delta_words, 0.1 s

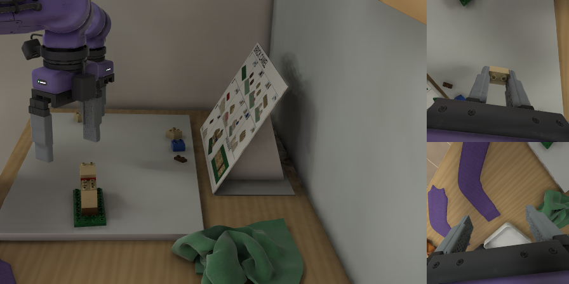R -207 381 941, 0 100 0, 53 0 85, 94. L -261 503 1450, 0 100 1, -88 0 47, 30. Base. Camera 662, 2 37 93, 100 -5 0

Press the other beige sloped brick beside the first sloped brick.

R right 0 L right 4 near 42 ccw 12 close 10 B500500500
